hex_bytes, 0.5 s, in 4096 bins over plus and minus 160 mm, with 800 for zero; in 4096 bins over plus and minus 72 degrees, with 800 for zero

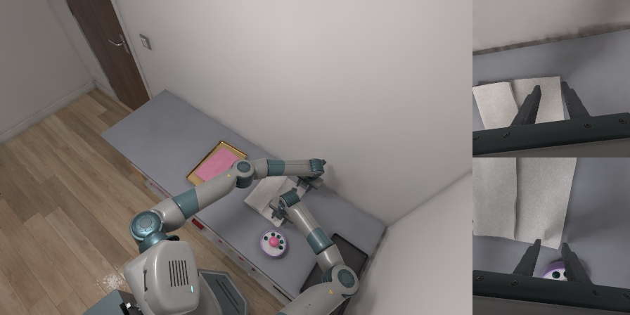R 195 1230 451, -5 100 5, 78 7 -63, 46. L 347 1230 632, 1 99 13, 77 7 -63, 46. Base. Camera 1283, -1 83 56, 100 1 0

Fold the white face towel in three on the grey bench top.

7D88259968007FF80EA387EA83399C7F27F9800A37800800800
